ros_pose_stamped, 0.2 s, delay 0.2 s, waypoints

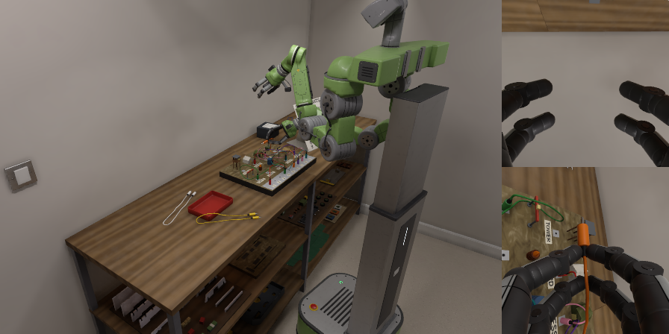R 576 41 199, 55 66 -51, 67 3 75, 2, tips 18 -10 146, 18 8 146, -18 5 147, -18 -6 147. L 560 121 472, 69 13 -71, -18 98 0, 61, tips 18 39 139, 18 -38 139, -18 -38 139, -18 38 139. Base. Camera -581 1256 921, 65 -60 -47, -68 -73 0
right_pose: {position: {x: 0.5761, y: 0.0412, z: 0.1993}, orientation: {x: 0.495, y: 0.715, z: 0.492, w: 0.042}}
right_gripper: {position: 0.0020}
right_thumb: {thumb_x: 0.0182, thumb_y: -0.0099, thumb_z: 0.1464}
right_index: {index_x: 0.0184, index_y: 0.0082, index_z: 0.1464}
right_middle: {middle_x: -0.0184, middle_y: 0.0055, middle_z: 0.1473}
right_ring: {ring_x: -0.0184, ring_y: -0.0059, ring_z: 0.1474}
left_pose: {position: {x: 0.5596, y: 0.1208, z: 0.4725}, orientation: {x: -0.081, y: 0.922, z: 0.035, w: 0.378}}
left_gripper: {position: 0.0607}
left_thumb: {thumb_x: 0.0184, thumb_y: 0.0385, thumb_z: 0.1390}
left_index: {index_x: 0.0184, index_y: -0.0382, index_z: 0.1388}
left_middle: {middle_x: -0.0184, middle_y: -0.0383, middle_z: 0.1389}
left_ring: {ring_x: -0.0184, ring_y: 0.0378, ring_z: 0.1387}
base: {forward: 0.0000, left: 0.0000, turn_left: 0.000}

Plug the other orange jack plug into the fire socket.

right_pose: {position: {x: 0.5779, y: 0.0596, z: 0.1940}, orientation: {x: 0.374, y: 0.821, z: 0.409, w: 0.135}}
right_gripper: {position: 0.0000}
right_thumb: {thumb_x: 0.0182, thumb_y: -0.0057, thumb_z: 0.1454}
right_index: {index_x: 0.0184, index_y: 0.0022, index_z: 0.1444}
right_middle: {middle_x: -0.0184, middle_y: -0.0026, middle_z: 0.1442}
right_ring: {ring_x: -0.0184, ring_y: 0.0023, ring_z: 0.1442}
left_pose: {position: {x: 0.5601, y: 0.1202, z: 0.4721}, orientation: {x: -0.081, y: 0.921, z: 0.034, w: 0.378}}
left_gripper: {position: 0.0604}
left_index: {index_x: 0.0184, index_y: -0.0388, index_z: 0.1396}
left_middle: {middle_x: -0.0184, middle_y: -0.0383, middle_z: 0.1390}
left_ring: {ring_x: -0.0184, ring_y: 0.0378, ring_z: 0.1388}
base: {forward: 0.0000, left: 0.0000, turn_left: 0.001}
